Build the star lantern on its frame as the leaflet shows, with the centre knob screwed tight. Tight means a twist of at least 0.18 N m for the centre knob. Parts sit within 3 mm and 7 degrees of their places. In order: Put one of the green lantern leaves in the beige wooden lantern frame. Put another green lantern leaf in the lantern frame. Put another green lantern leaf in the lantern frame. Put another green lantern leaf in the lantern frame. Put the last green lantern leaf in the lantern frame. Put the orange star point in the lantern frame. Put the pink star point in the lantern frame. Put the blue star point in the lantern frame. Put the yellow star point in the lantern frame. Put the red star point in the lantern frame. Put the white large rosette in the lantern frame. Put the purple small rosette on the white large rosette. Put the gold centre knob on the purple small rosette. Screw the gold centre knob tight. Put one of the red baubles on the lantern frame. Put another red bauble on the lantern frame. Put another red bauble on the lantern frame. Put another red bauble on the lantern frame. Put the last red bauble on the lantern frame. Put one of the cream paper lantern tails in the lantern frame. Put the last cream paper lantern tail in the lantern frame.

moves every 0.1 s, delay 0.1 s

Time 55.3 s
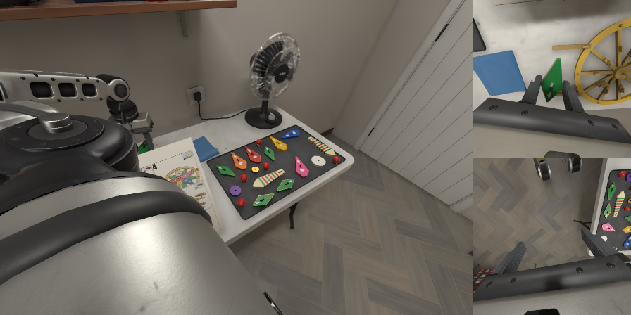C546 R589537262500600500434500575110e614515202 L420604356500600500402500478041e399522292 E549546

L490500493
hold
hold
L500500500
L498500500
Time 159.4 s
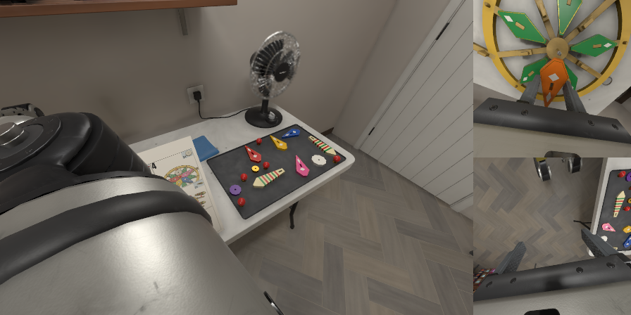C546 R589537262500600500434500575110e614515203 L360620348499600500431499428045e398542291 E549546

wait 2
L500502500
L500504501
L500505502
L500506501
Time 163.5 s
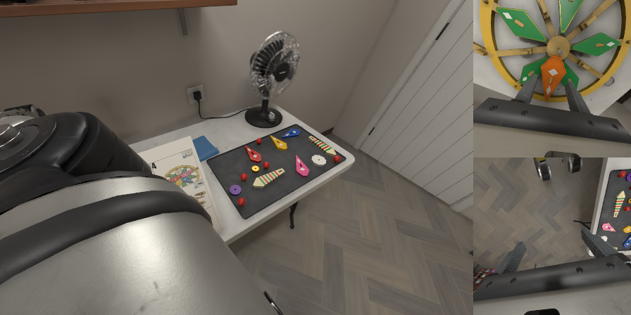C546 R589537262500600500434500575110e614515203 L360618349499600500431499427055e398542292 E549546

L500482500
L501488501
L501495501
hold
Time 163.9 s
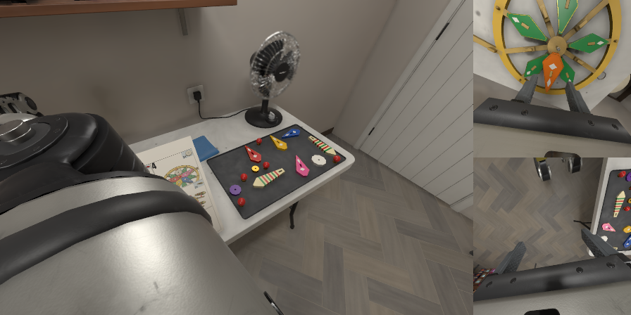C546 R589537262500600500434500575110e614515203 L360612349499600500431499427055e398539291 E549546

hold
L509500503500501500505
L518499508500502500500
L527498513500503500497
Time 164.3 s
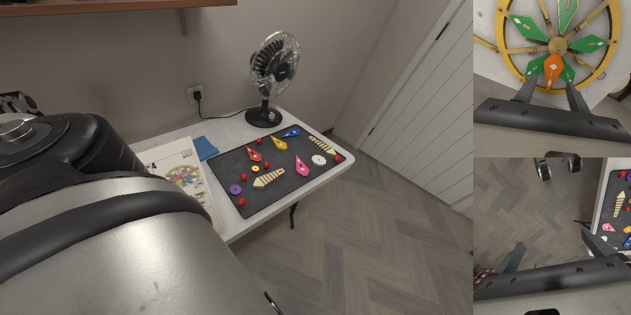C546 R589537262500600500434500575110e614515203 L364612351499600500430499428060e398538290 E549546

L535497517500504500500
L540497519500504500500
L542498519500504499500
L543499516500505499500
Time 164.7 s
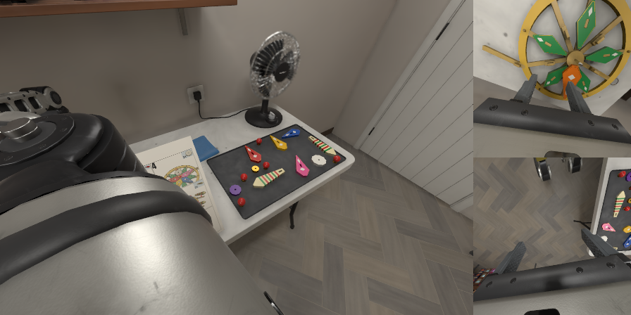C546 R589537262500600500434500575110e614515203 L378611358499600500427499432058e398536292 E549546

L542500514500505500500
L542499514500504500500
L542499515500504499500
L542499515500505499500
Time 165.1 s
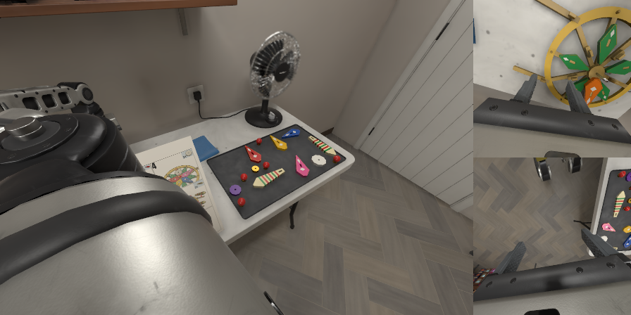C546 R589537262500600500434500575110e614515203 L397610364499600500422499437058e399534296 E549546

L542499514500505500500
L543499514500505500500
L543499513500505499500
L544500509500504499500
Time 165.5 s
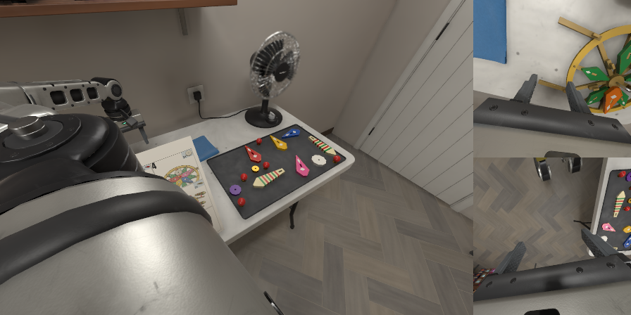C546 R589537262500600500434500575110e614515203 L418610371500600500417500444058e402533304 E549546

L545501506500504500500e509502516
L545499505500505500500e509503516
L544497504500505500500
L544497501500505500500
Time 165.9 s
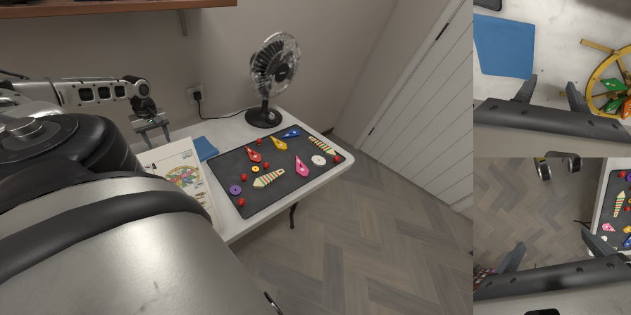C546 R589537262500600500434500575110e614515203 L437610373500600500413499450058e407534311 E549546

L544498499500505499500
L543499498500505499500
L542500497500505500500
L542499497500505500500
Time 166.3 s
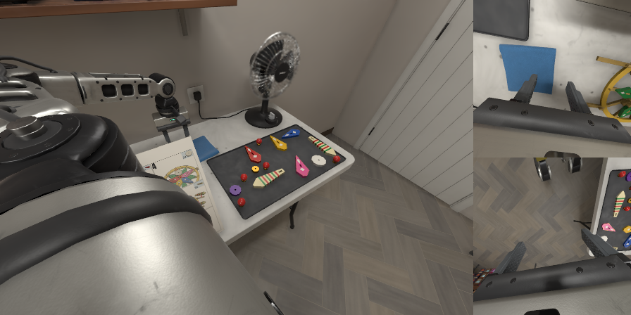C546 R589537262500600500434500575110e614515203 L456609372500600500410500457058e412533319 E549546

L542499497500505500500
L543499497500505500500
L543499497500506500500
L544500496500506499500
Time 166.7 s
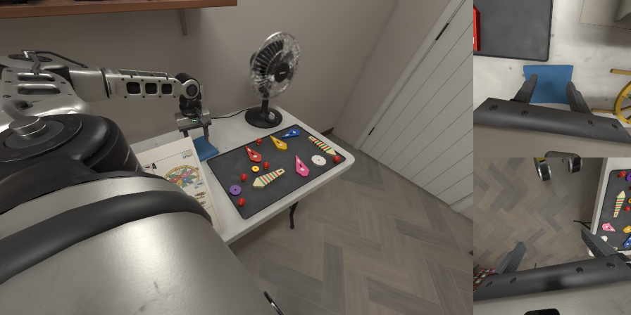C546 R589537262500600500434500575110e614515203 L475609371499600500407499464058e421533328 E549546

L545501495500506499500
L544501494500506500500
L543501494500506500500
L544500494500505500500
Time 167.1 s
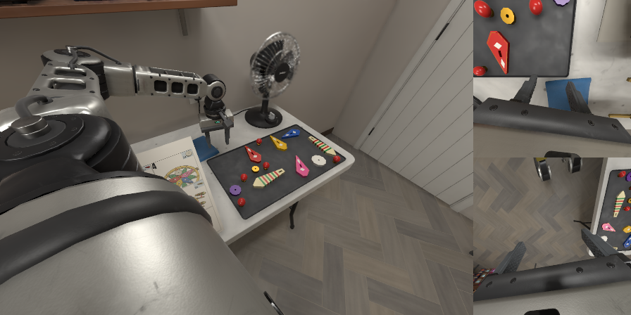C546 R589537262500600500434500575110e614515203 L492609369499600500404499472058e433534337 E549546

L544499494500505499500
L543500495500506499500e534499515
L541502496500506500500e535498513
L542503497501505500500
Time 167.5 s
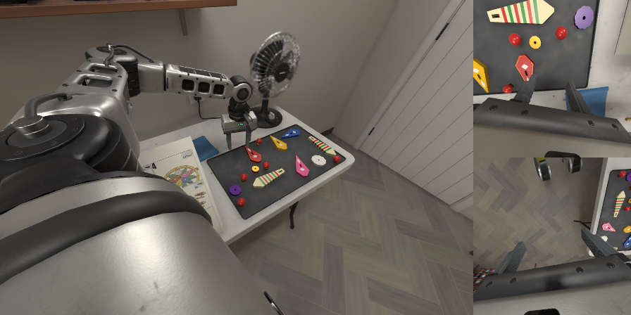C546 R589537262500600500434500575110e614515203 L511609366500600500402500480058e448533343 E549546

L543505496500505500500
L544504496500505500500
L545502495500504500500
L545502495500504499500
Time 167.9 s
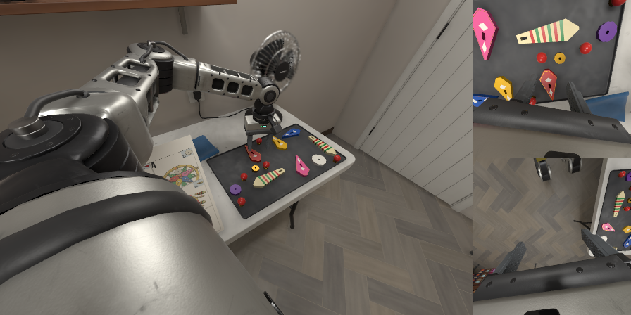C546 R589536262500600500434500575110e614514203 L533610364499600500401499488058e466535346 E549546

L544503494500504499500
L544504494
L544505493501502500500e544503493
L543505493501502500500
